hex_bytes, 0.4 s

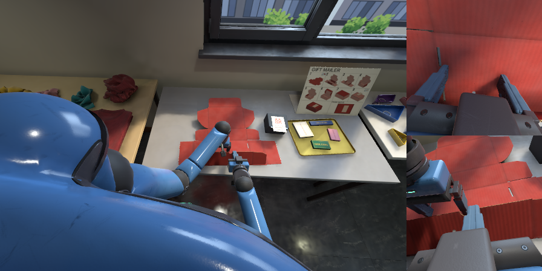R 172 770 367, 0 48 88, 100 1 0, 0. L 92 821 419, 0 100 1, 99 0 -10, 93. Base. Camera 1596, 0 84 54, 100 0 0

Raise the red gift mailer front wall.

7FF80080A800800800FF0800800800800800800011800800800
